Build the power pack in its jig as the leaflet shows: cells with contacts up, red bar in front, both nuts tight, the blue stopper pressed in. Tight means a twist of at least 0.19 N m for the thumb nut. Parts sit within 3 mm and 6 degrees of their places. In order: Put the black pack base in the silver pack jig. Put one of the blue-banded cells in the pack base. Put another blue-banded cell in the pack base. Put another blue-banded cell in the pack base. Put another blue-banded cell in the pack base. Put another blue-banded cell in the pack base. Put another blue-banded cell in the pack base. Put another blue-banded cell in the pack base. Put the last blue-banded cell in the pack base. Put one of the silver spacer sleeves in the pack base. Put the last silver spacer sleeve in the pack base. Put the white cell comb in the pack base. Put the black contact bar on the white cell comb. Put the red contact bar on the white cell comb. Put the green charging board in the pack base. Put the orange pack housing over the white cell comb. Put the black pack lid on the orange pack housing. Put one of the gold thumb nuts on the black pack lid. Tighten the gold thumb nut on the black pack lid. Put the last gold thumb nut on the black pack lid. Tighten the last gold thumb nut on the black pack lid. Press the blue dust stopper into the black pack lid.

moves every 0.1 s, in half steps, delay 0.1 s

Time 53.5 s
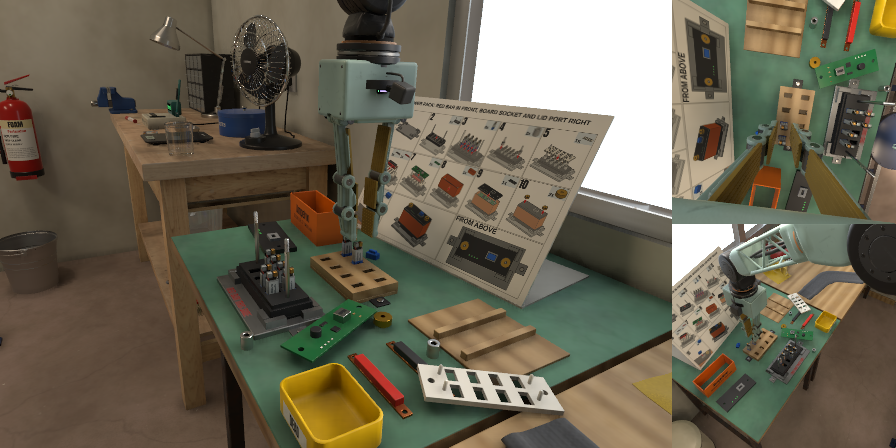C520 R507555414502600502411502454025e414407385

R500518500
hold
R500498500500500500500
R500498500
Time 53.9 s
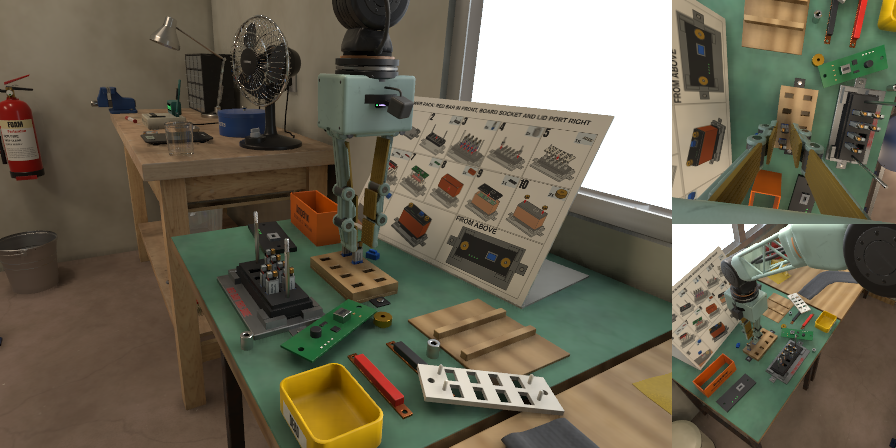C520 R507559414503600502411503454025e415409385

hold
R500500500500500500483
R500500500
hold
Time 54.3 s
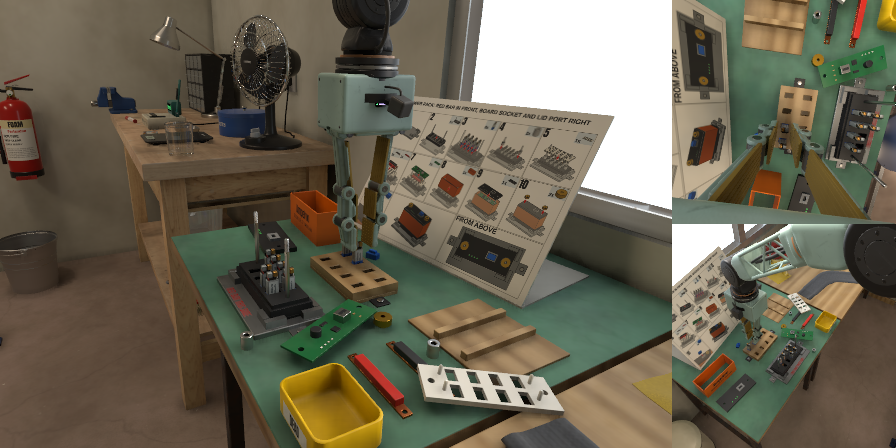C520 R507559414502600502411503454025e415409385

hold
hold
hold
hold
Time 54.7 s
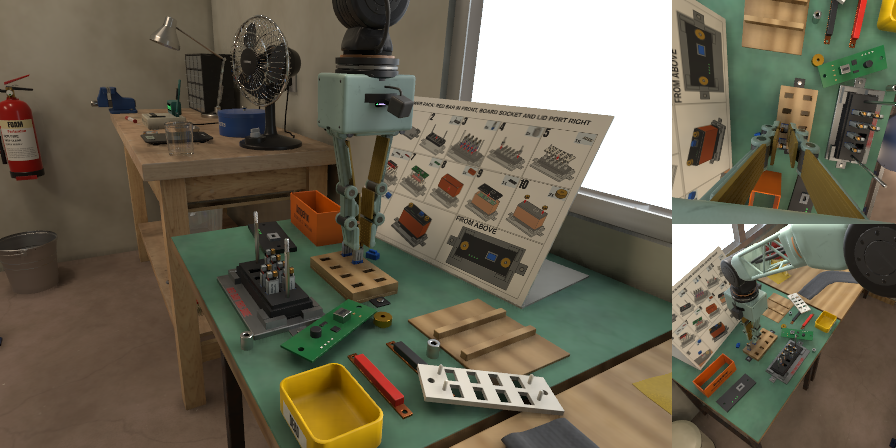C520 R507559414503600502411503454015e415409385

hold
R500484500
R500466500
R500450500
R500448500
R495446498
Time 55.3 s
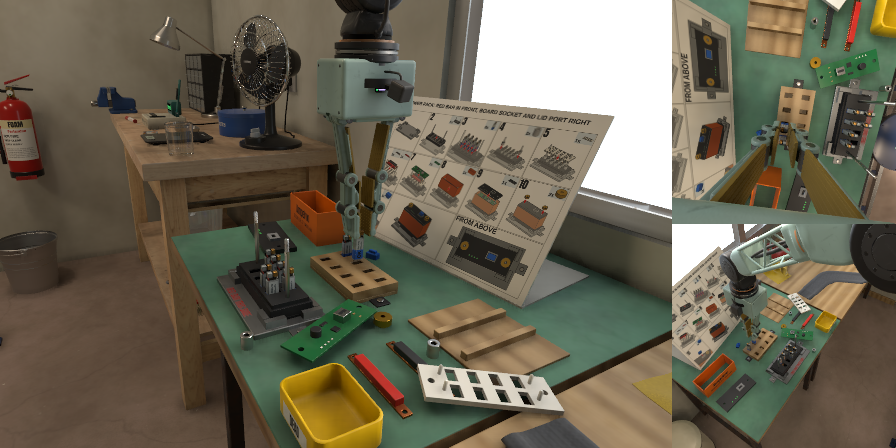C520 R507553414503600502411504454015e413405385

R486448494
R462468480
R437486463
R421500454
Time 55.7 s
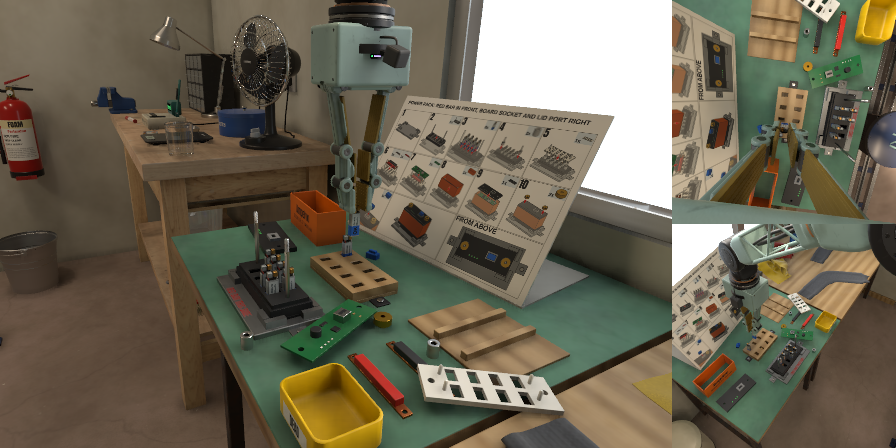C520 R503543412503600502411504454015e408397383

R416502452
R413502451
R415500450
R423498453
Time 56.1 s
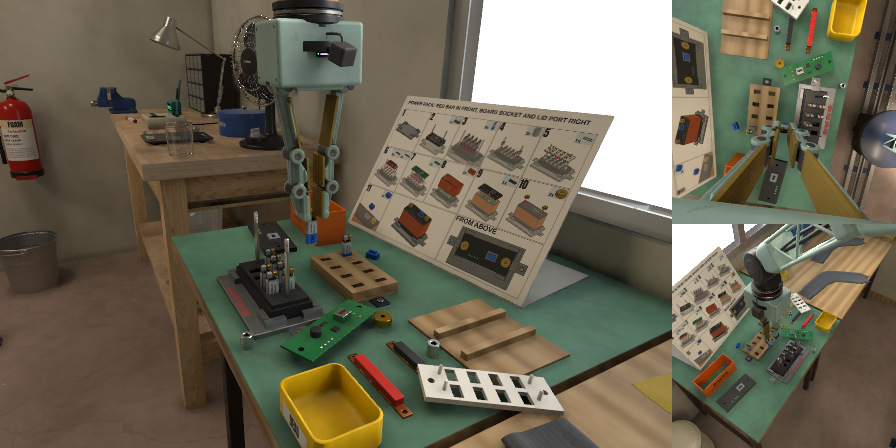C520 R486543402505600503411505454015e399383377

R435498460
R455508474
R475518486
R491530496
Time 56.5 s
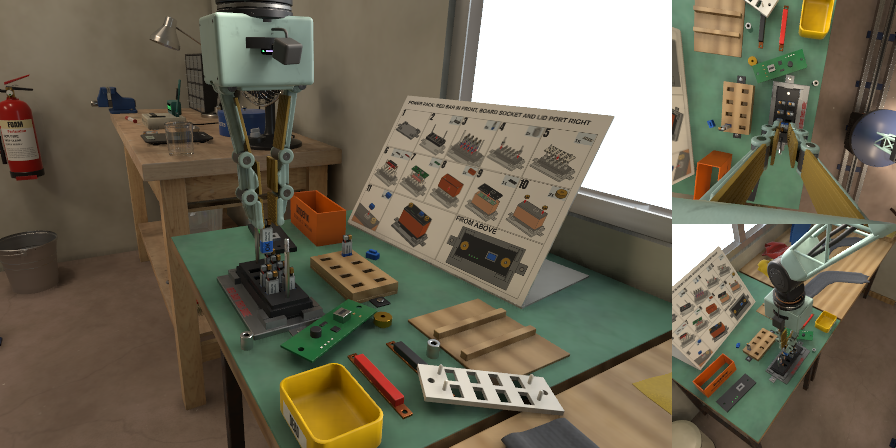C520 R472543394504600503411505454015e393375373

R497532499
R501528502
R500524500
R500516500
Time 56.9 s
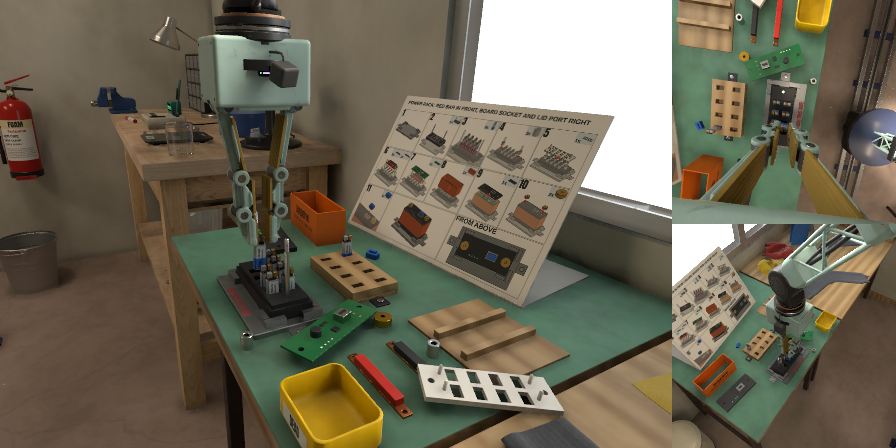C520 R470549393502600502411503454015e396378374

hold
hold
hold
R500506500
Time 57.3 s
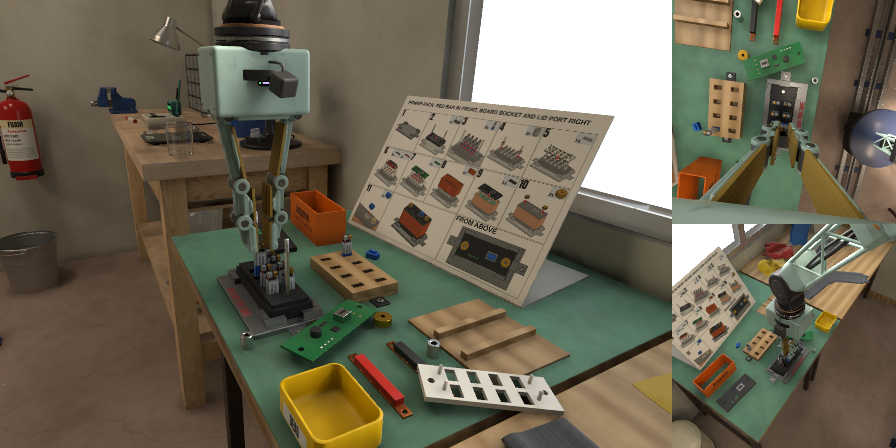C520 R470552393503600502411503454015e397379374

R498512501
R498516501
R498514501
R500508500
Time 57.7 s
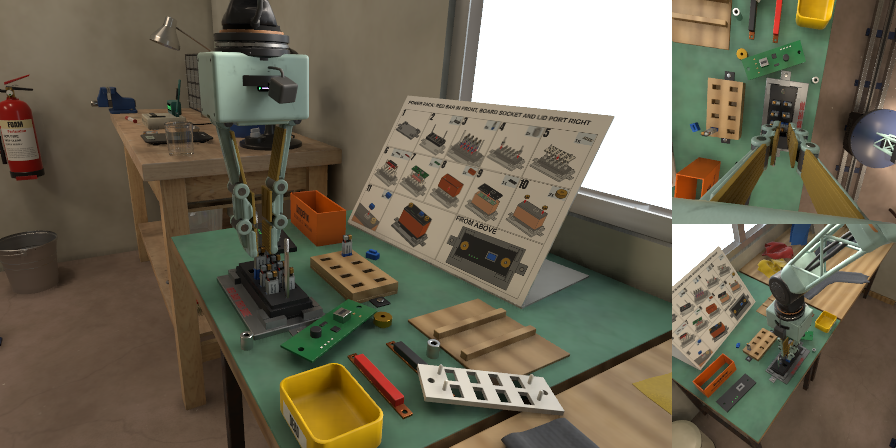C520 R470554393503600502411503454015e397380374

hold
hold
hold
R500500500500500500514
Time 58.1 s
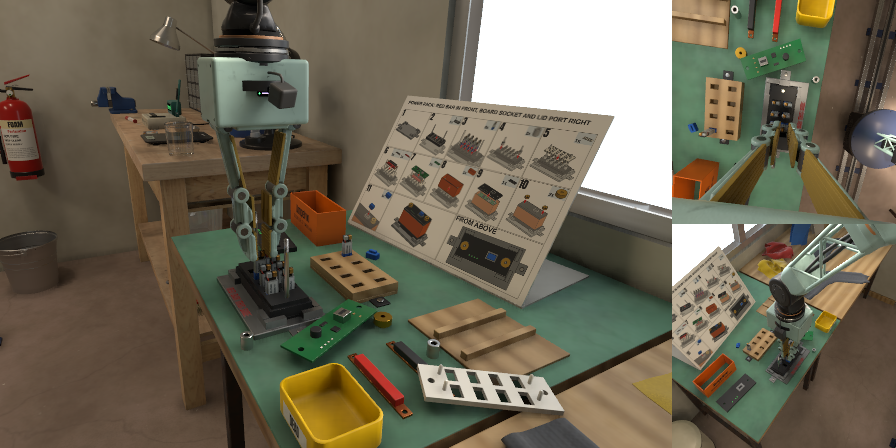C520 R470555393503600502411503454015e398381374

R500500500500500500510
hold
hold
hold
hold
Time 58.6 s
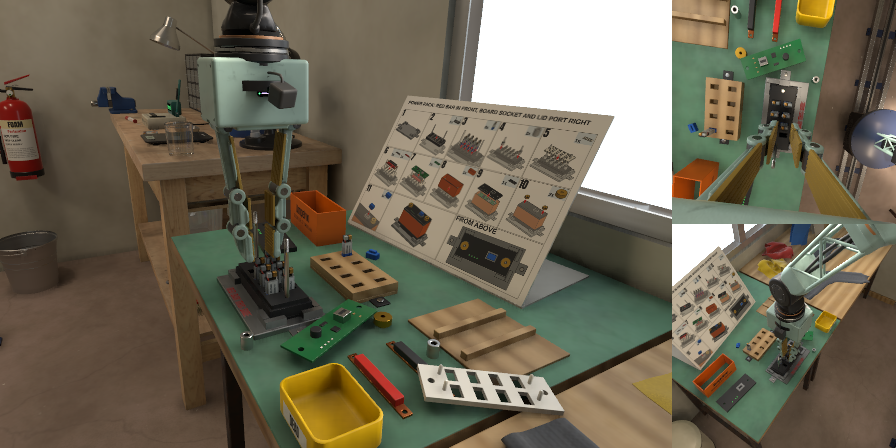C520 R470555393503600502411503454025e398381374

R505486502
R513472507
R531476524
R549492542
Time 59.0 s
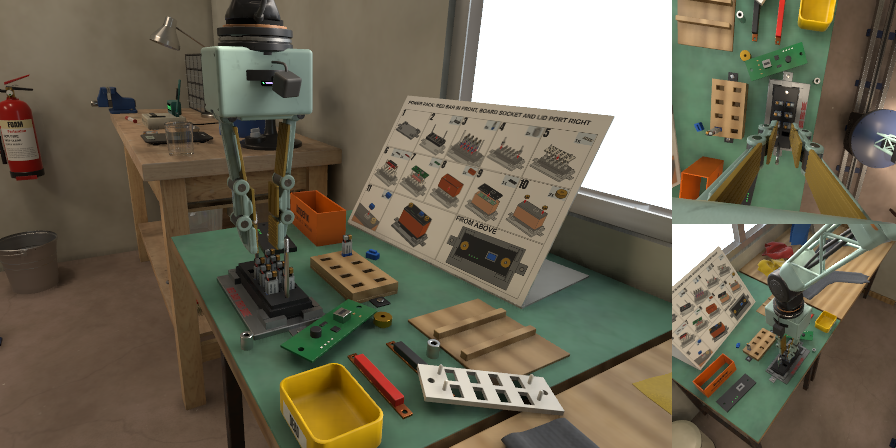C520 R472551394503600502411503454025e397380374

R567504557
R573502561
R577504563
R575504564
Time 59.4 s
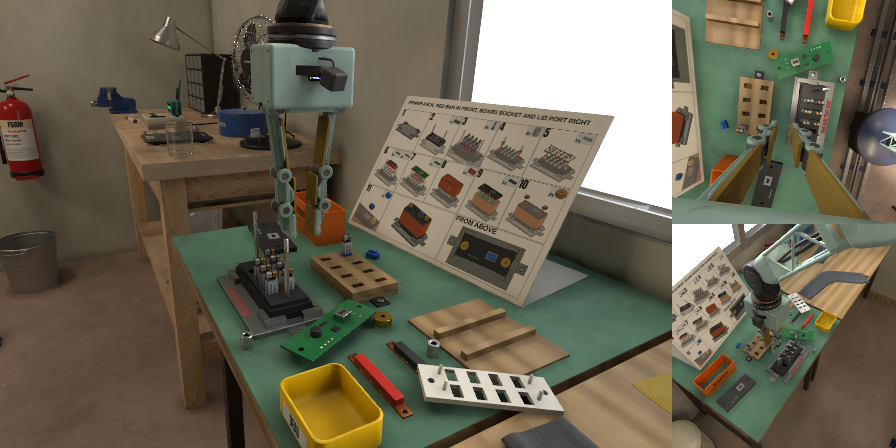C520 R486550406501600501411502454025e402388380

R570502560
R563502555
R547508541
R530516527
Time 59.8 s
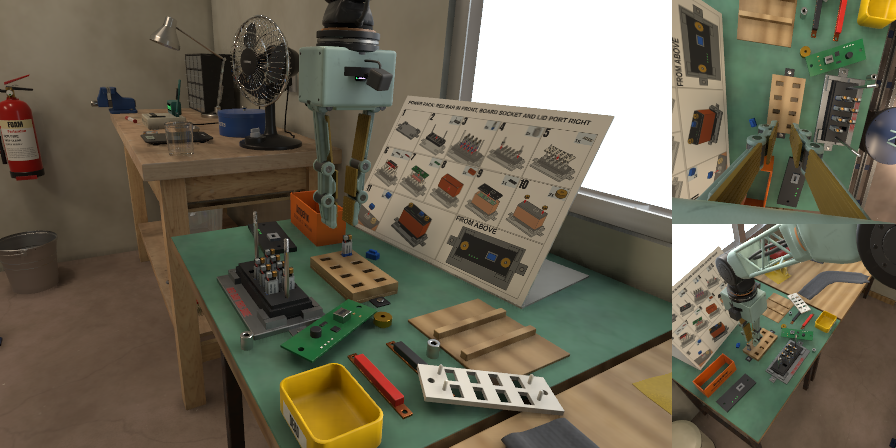C520 R500551418501600501411501454025e409400387

R517524511
R509528504
R502528499
R499524498
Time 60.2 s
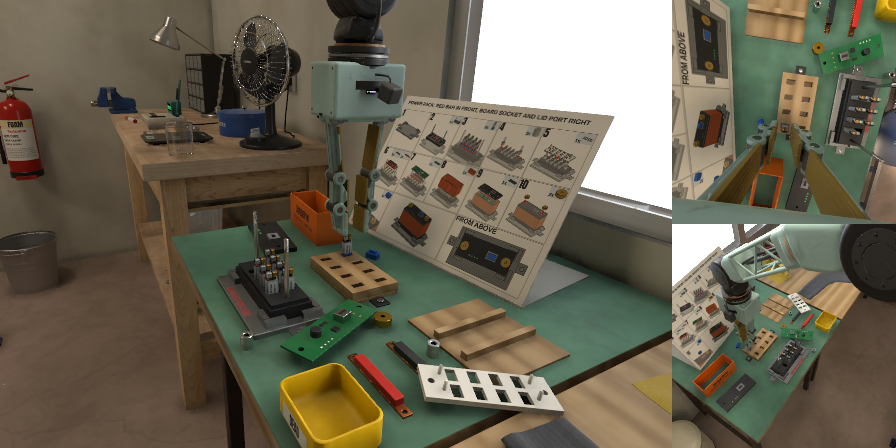C520 R503555421502600501411502454025e412406389

R499518498
hold
hold
hold
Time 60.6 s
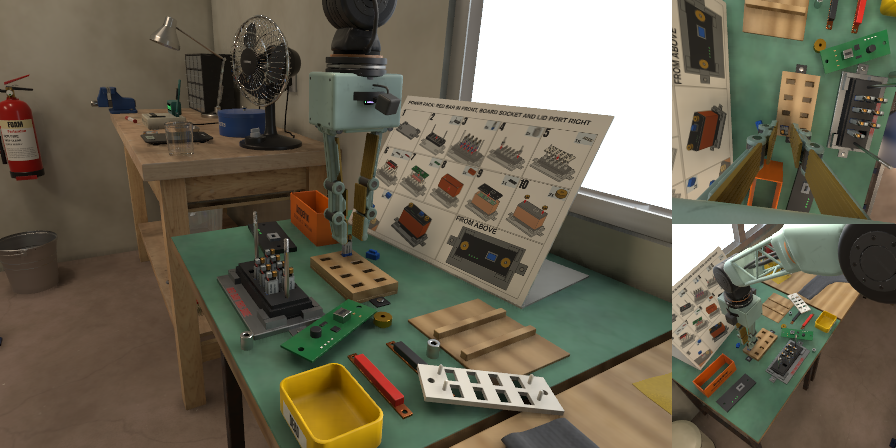C520 R503558420502600502411503454025e413408389

R500500500500500500483
hold
hold
hold
hold
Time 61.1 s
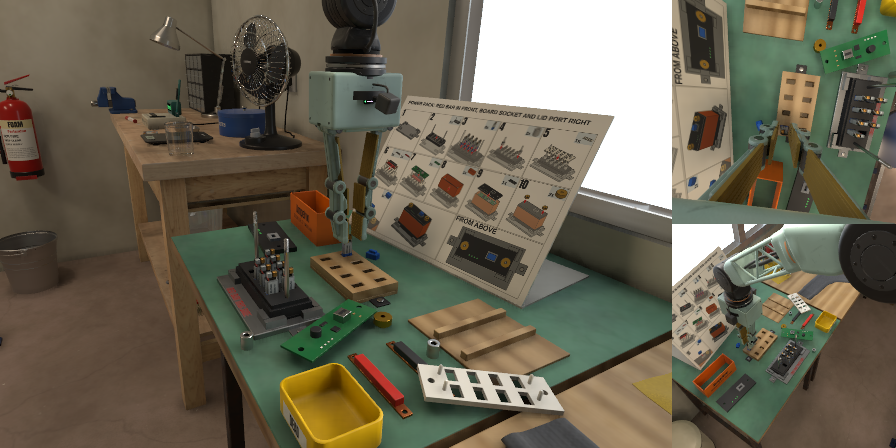C520 R503558420503600502411503454016e413407389

hold
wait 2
R500484500
R500468500
R498452501
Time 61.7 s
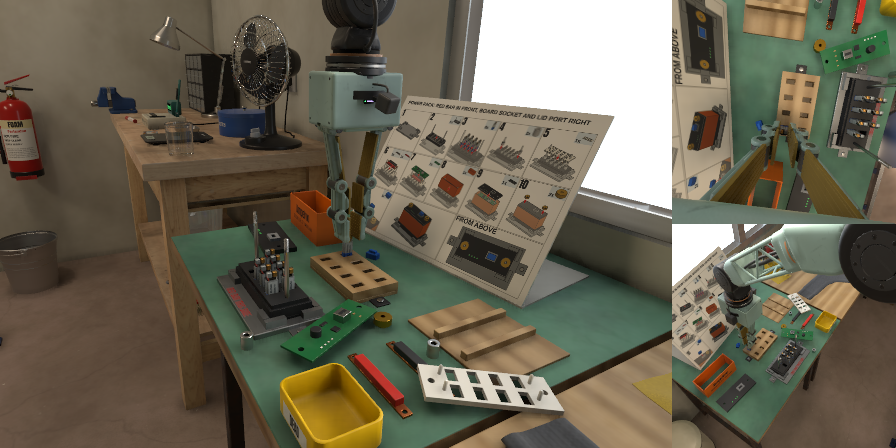C520 R503557420503600502411503454015e413407389

R498448501
R496446497
R492452493
R470470478
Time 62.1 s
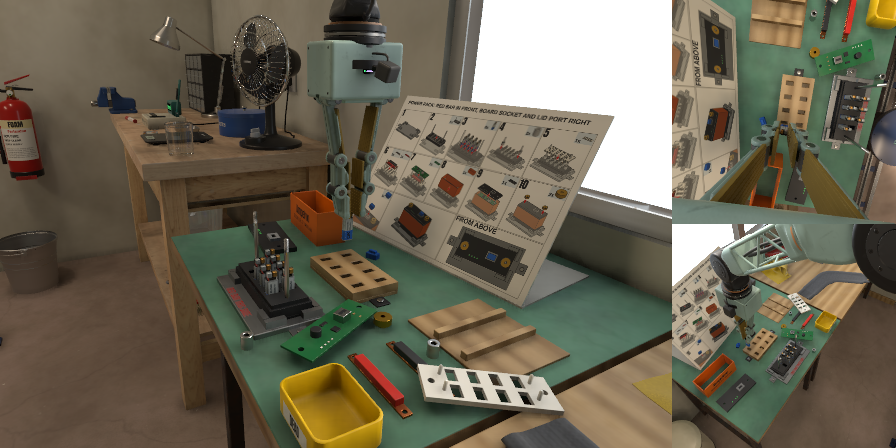C520 R503547420503600502411504454015e409400388

R447490460
R430500445
R418498440
R413496442
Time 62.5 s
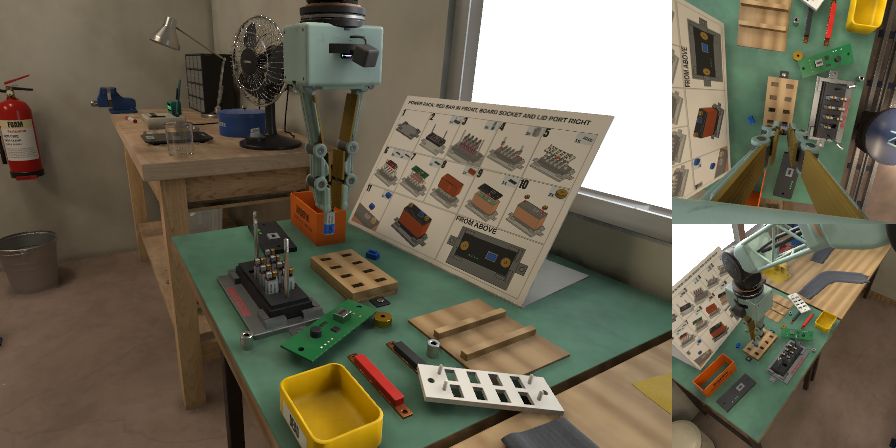C520 R493543413504600502411504454015e403390383

R413496447
R421498454
R432500462
R453510475
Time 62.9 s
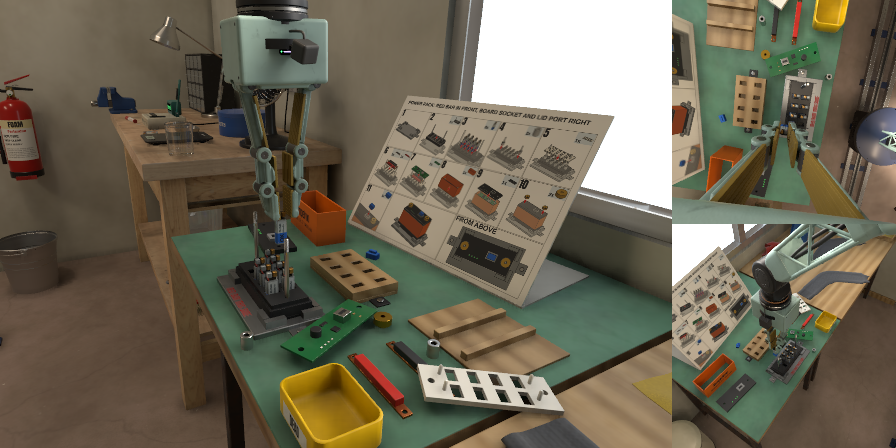C520 R475543401505600503411506454015e394377377

R472518486
R488528495
R497530499
R500528500
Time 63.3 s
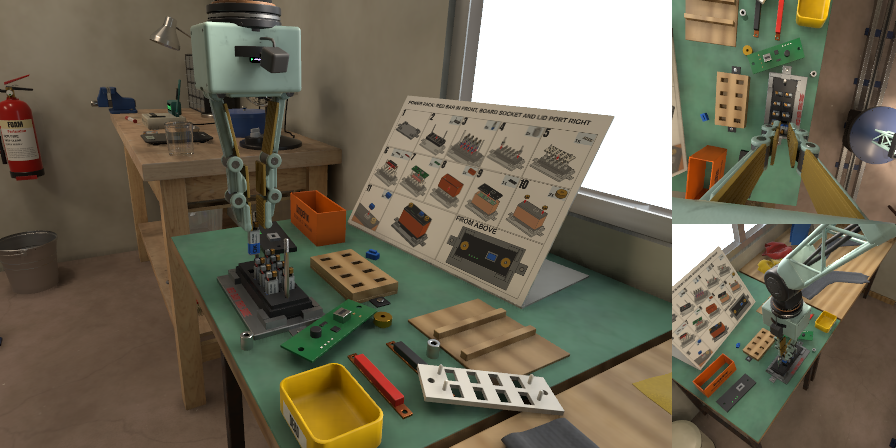C520 R468546397503600502411503454015e392375376

R500524500
R500514500
hold
hold
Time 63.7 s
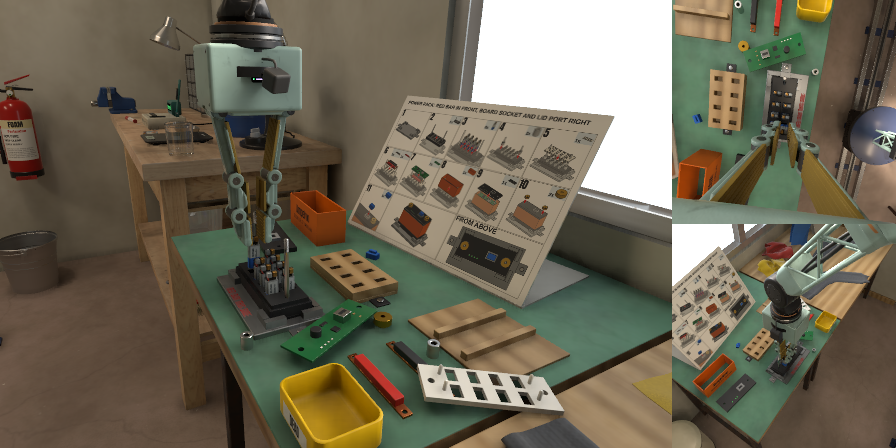C520 R468551398502600502411503454015e395378377

hold
R502506499
R502510499
R502512499
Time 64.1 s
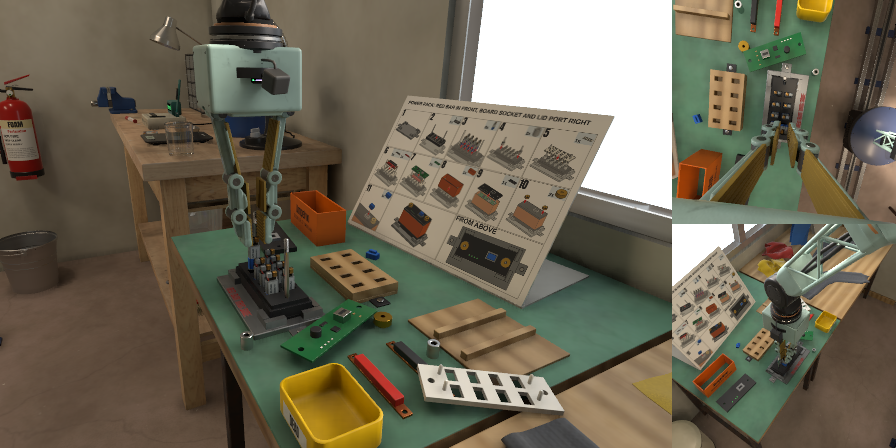C520 R468551397503600502411503454015e395378377

R501510502
R501510502
R500510500
R500506500
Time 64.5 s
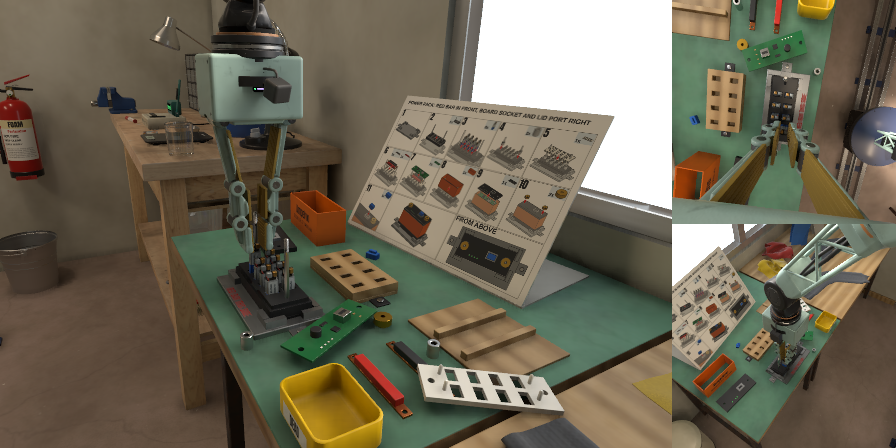C520 R468554397502600502411503454015e397380377

hold
hold
R500500500500500500514
R500500500500500500509
hold
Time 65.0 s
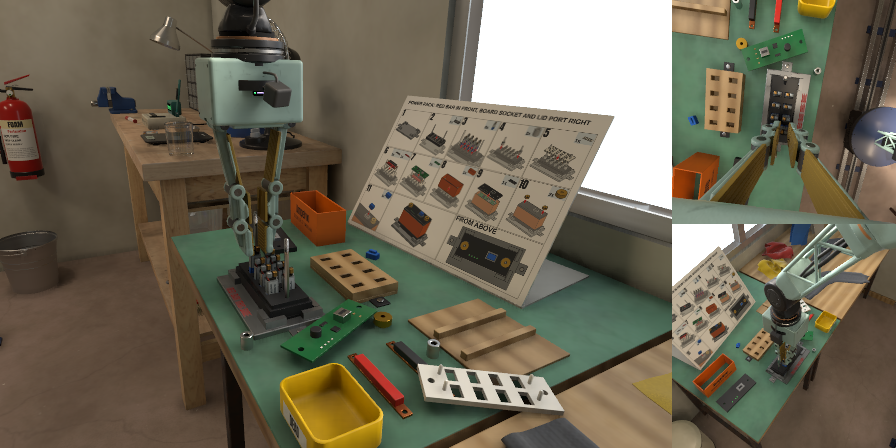C520 R468555397502600502411503454015e397380377

hold
hold
hold
R498484496
R496472488
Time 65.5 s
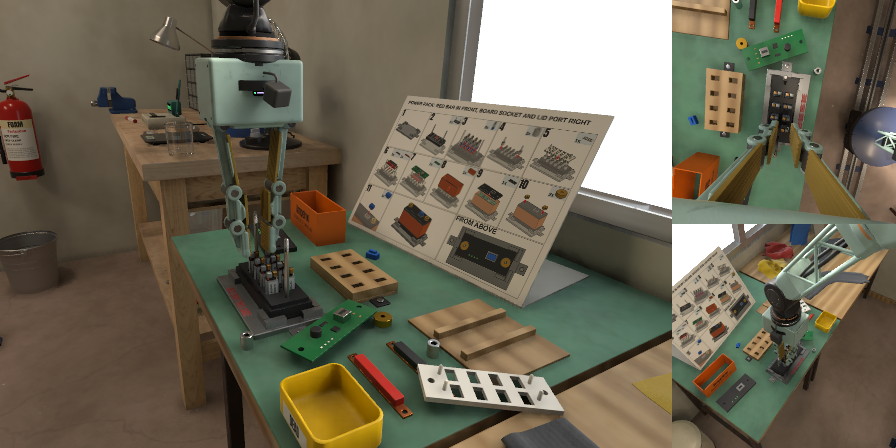C520 R468555397502600502411503454024e397380377

R484474466500500500505
R475492441
R482506419
R494512408
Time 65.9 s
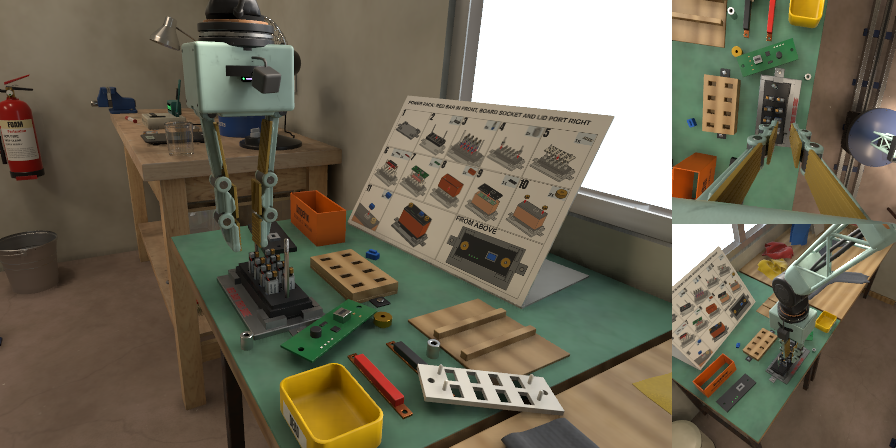C520 R465551391503600502411503454028e394376373

R515522406501500502497
R528524408
R533522417
R528520429
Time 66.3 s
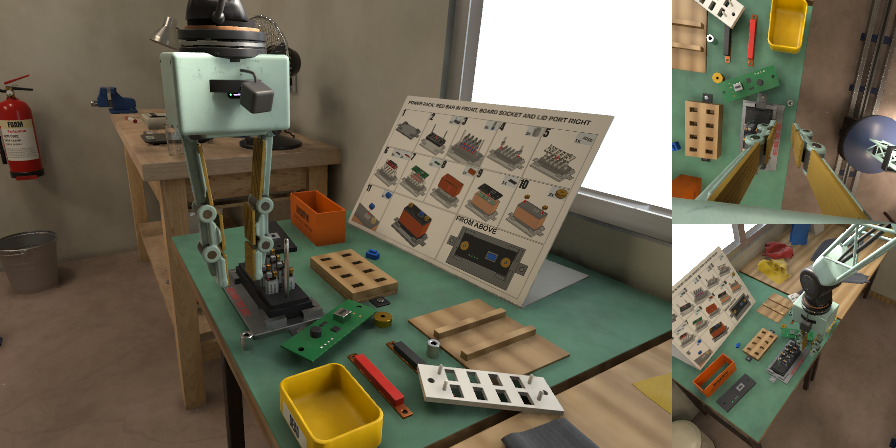C520 R467554371502600503411504454027e398377360

R519524451
R513530473
R504532491
R501528497
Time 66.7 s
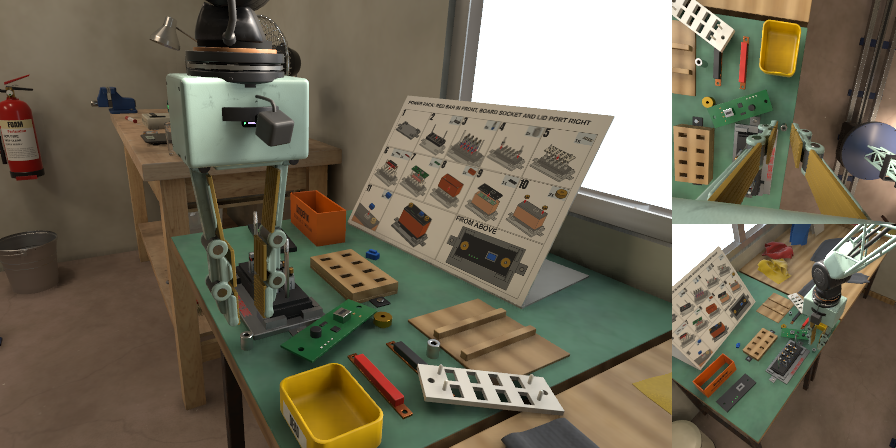C520 R472560360502600504411503454026e403382353

R500518500
hold
hold
R500500500
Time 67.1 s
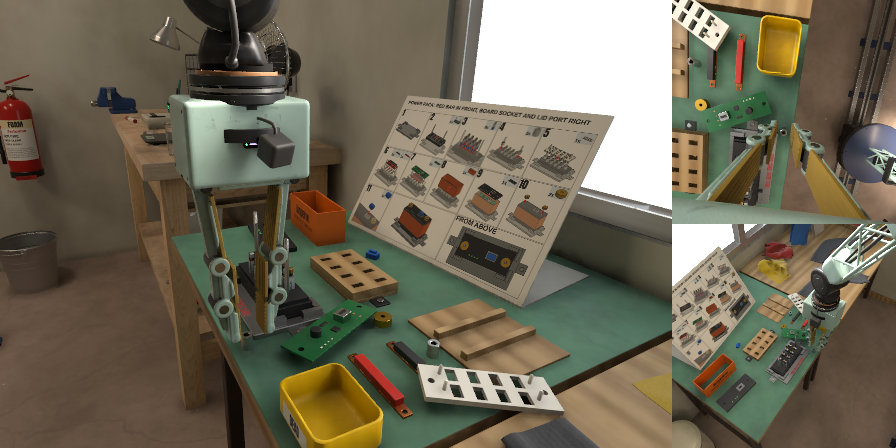C520 R472564360502600503411503454026e405384354

R500502500
R500506500
R500512500
R500516500
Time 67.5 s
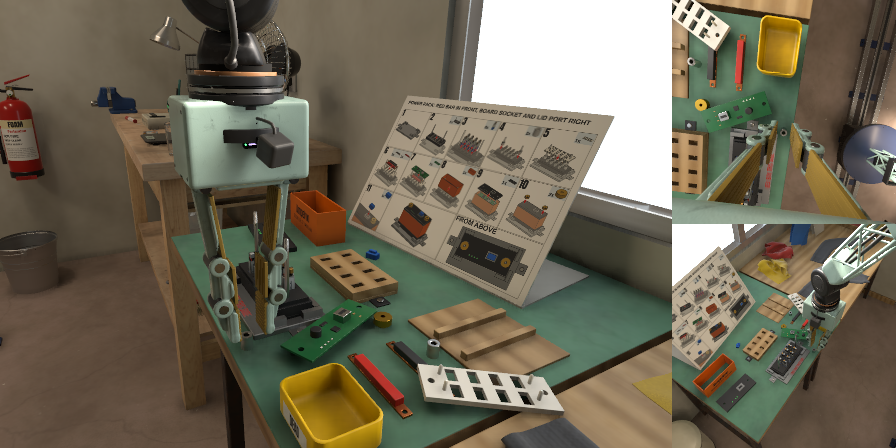C520 R472564360502600502411503454026e405384354

R500516500
R500516500
R498514501
R498510501
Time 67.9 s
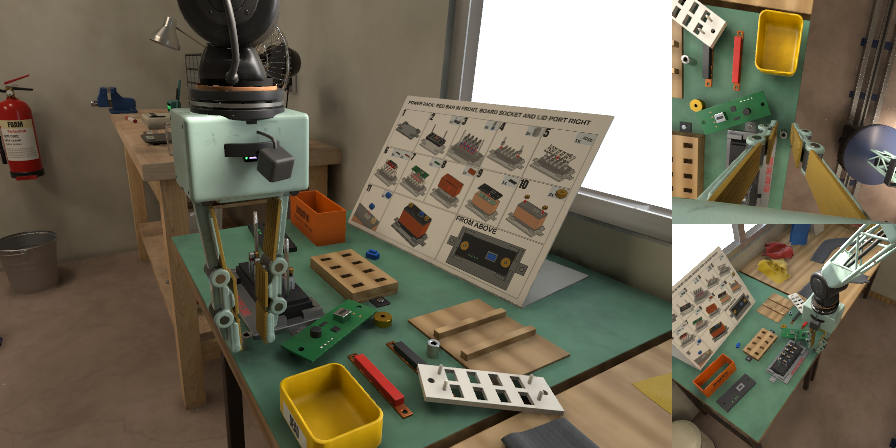C520 R472567360502600502411503454026e407386354

hold
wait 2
R500498500500500500482
hold
hold
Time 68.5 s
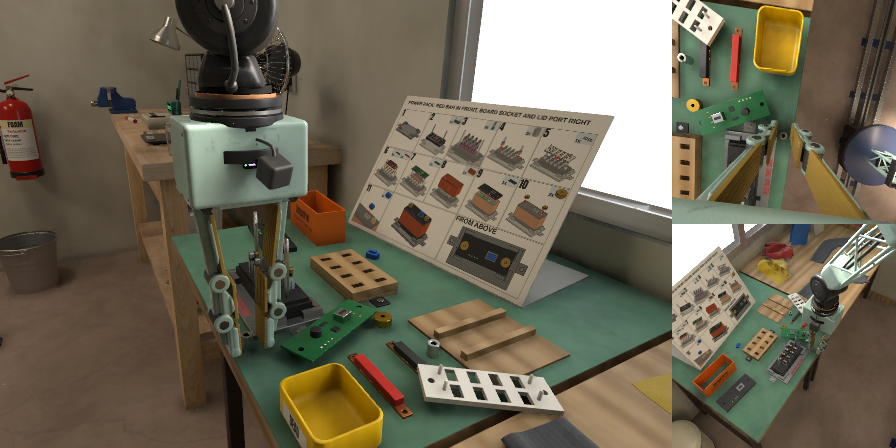C520 R471568360502600502411503454026e407387354

hold
hold
hold
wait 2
R502484499
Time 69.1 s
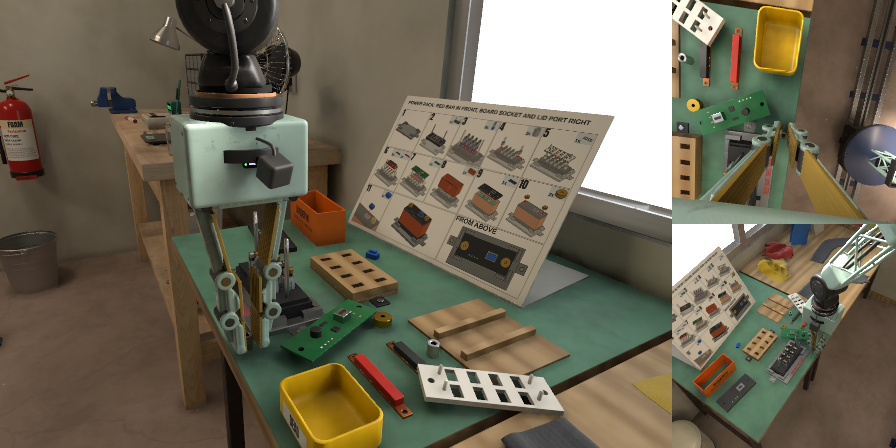C520 R471568360502600502411503454014e407387354

R503464501
R501442502
R500432504
R502426508
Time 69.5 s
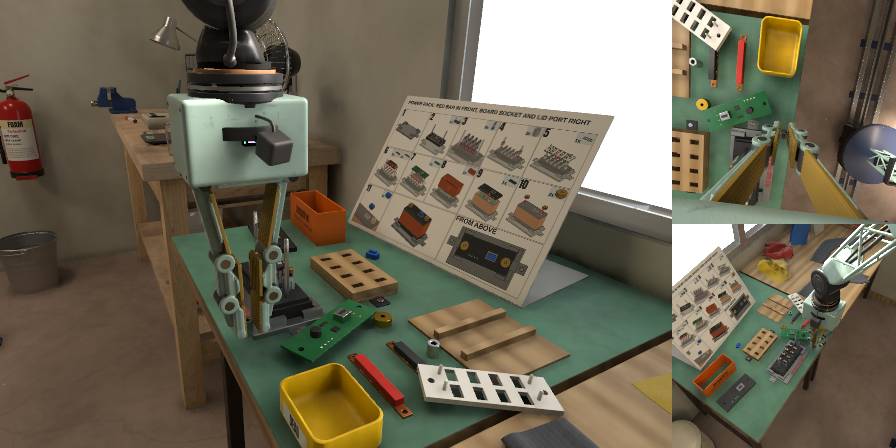C520 R472562360503600502411504454014e403383354

R508424511
R517422523
R524420537
R534442555
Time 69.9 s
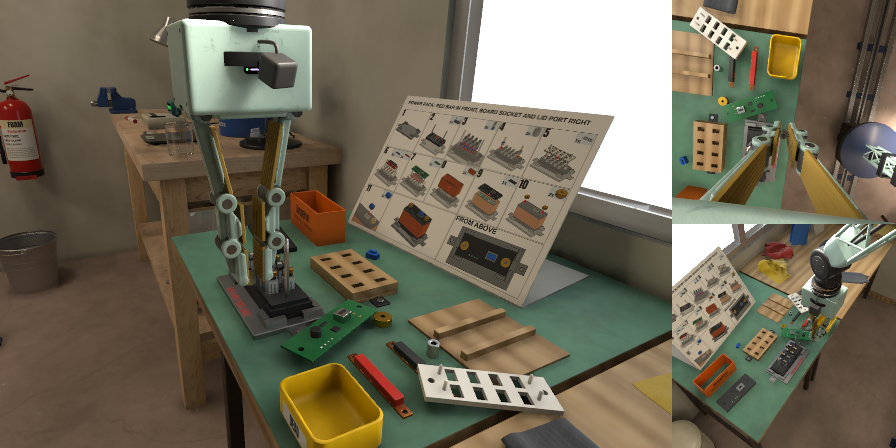C520 R473545363503600502411504454014e395374355

R541470564
R536492555
R526502540
R514512522
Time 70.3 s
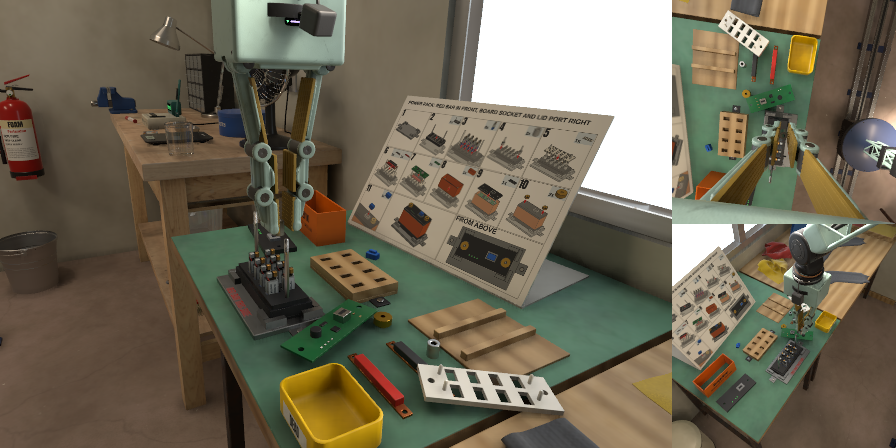C520 R481536374501600501411502454014e395375361

R505518509
R501512502
hold
hold
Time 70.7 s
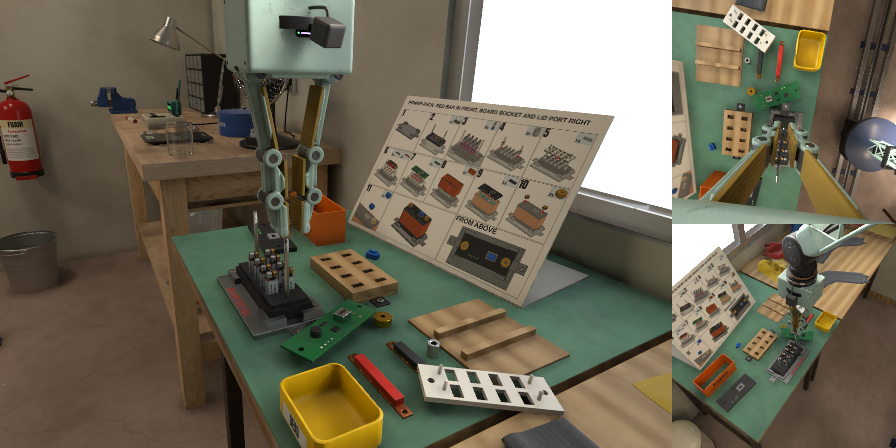C520 R482539377502600502411503454014e397377363

hold
R499502498
R498506496
R498506496
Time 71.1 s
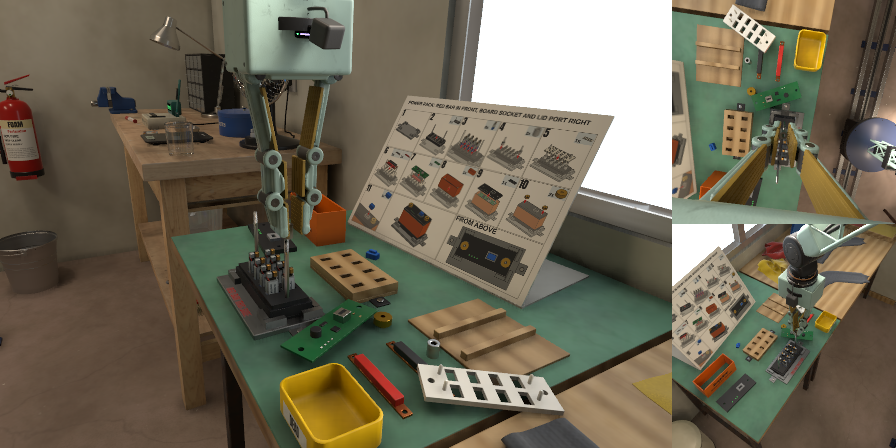C520 R482539377502600502411503454014e397377362

R499506498
R500506500
R500506500
R500504500
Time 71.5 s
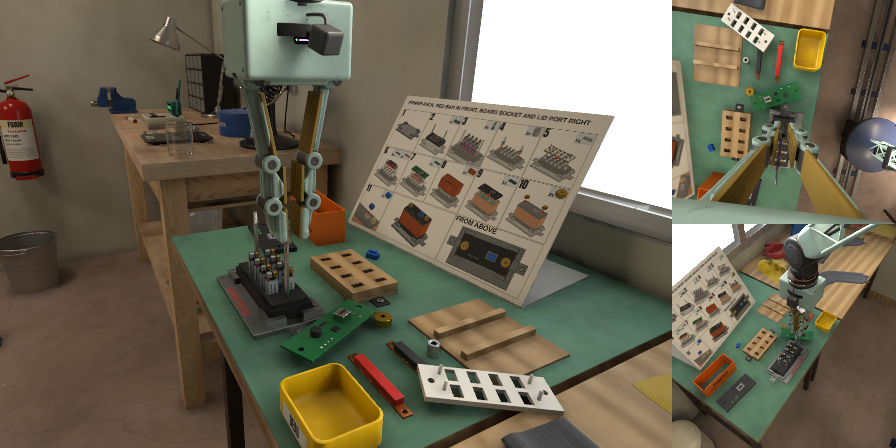C520 R482541376502600502411503454014e398377362

hold
hold
R500512500
R500524500
R500534500
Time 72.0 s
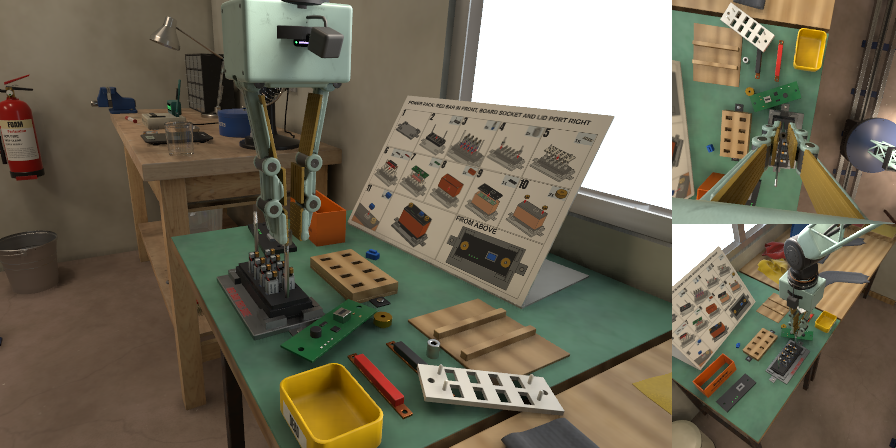C520 R482542376502600502411503454014e398378362

R500532500
R501532502499500498500
R501532502
R500532500
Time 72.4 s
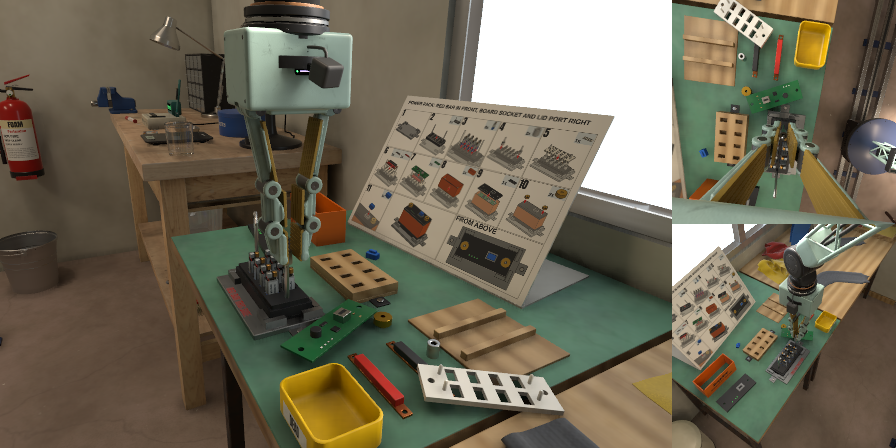C520 R482549376502600502411503454014e401382363

R500530500
R502530499
R502530499
R500530500
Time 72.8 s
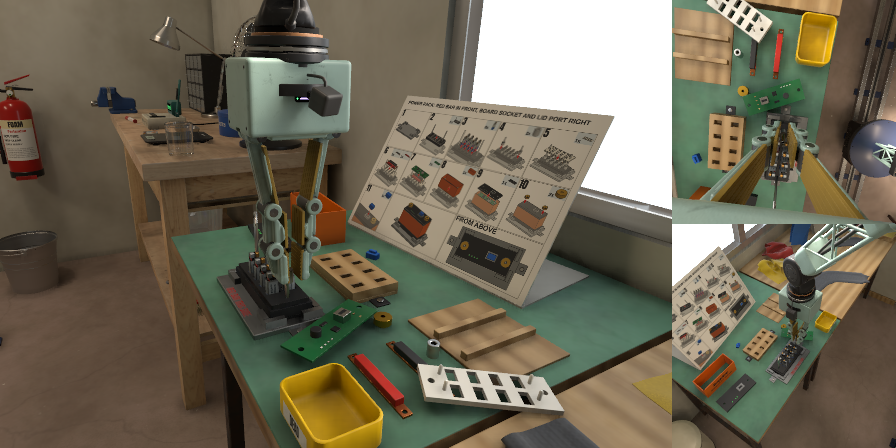C520 R482555376502600502411503454014e404385364

R497526499
R498514501
hold
hold
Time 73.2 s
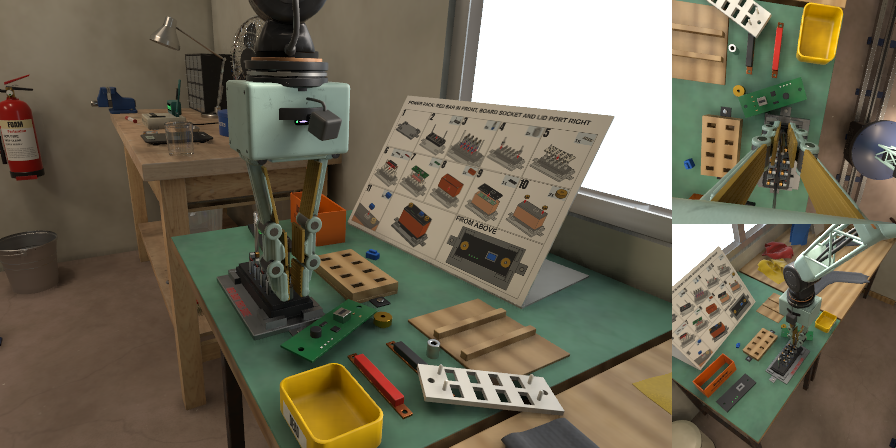C520 R482560376503600502411503454014e406388364

hold
R499500498500500500514
R499500498500500500511
hold
hold
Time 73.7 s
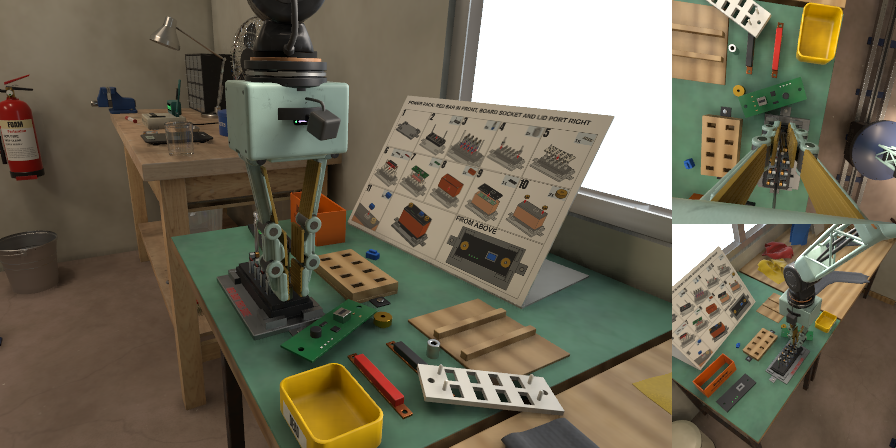C520 R482560376503600502411503454014e406388364

hold
hold
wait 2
R506492490
R513484477
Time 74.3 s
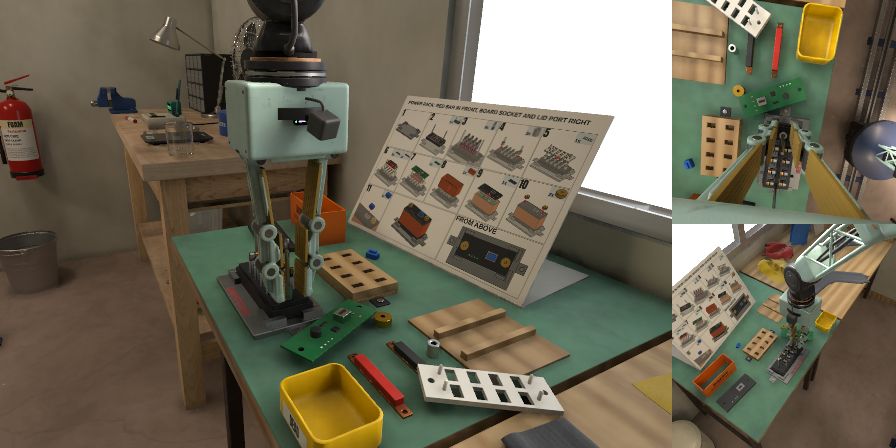C520 R482560376503600502411503454025e406388364

R519476467
R527476465500500500497
R542480468
R555488475
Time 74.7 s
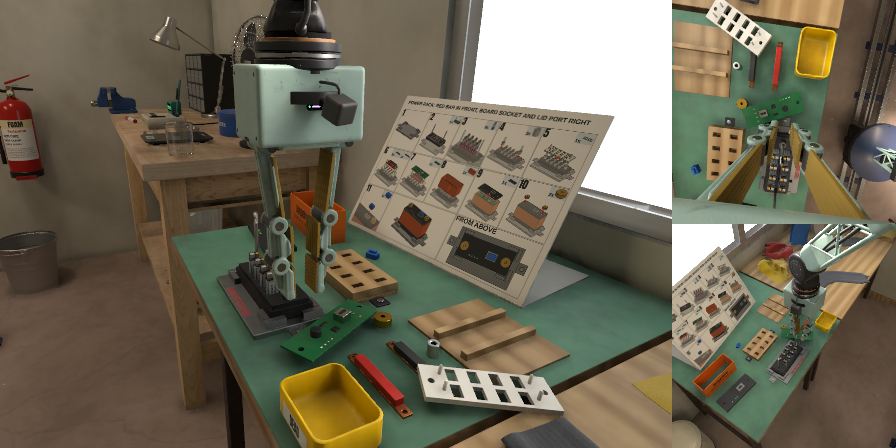C520 R487555369503600502411503454025e406387360

R574494481
R588496482
R594498481
R594500481
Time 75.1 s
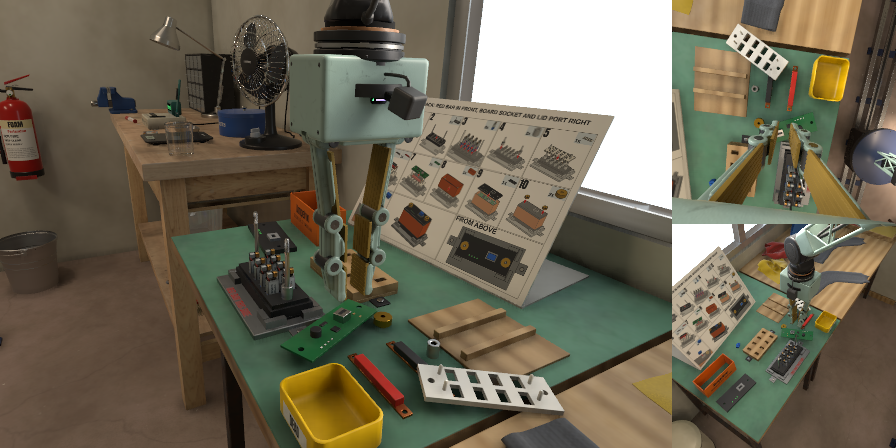C520 R503554365501600502411502454022e412395357

R591498479
R584502480
R566510483
R544522490
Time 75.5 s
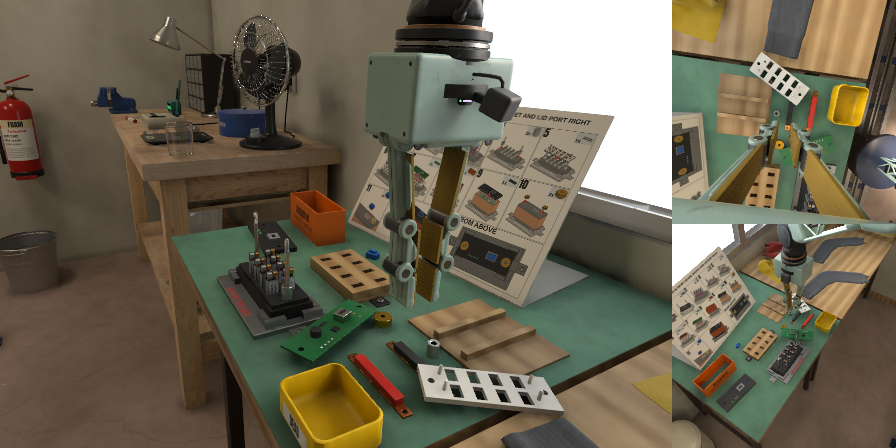C520 R521553361501600502411501454022e421409354

R525530496500500496500
R511534499
R503534501
R499530503
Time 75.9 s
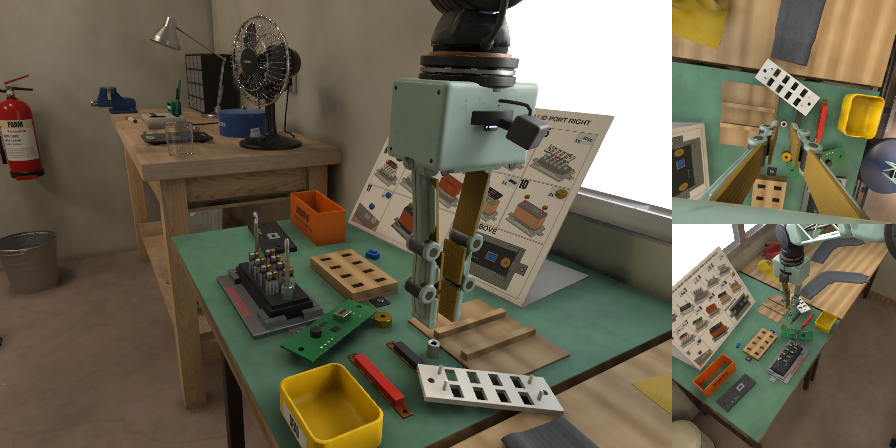C520 R526560360501600502411502454022e426417353

R499518503
R498504501
hold
hold
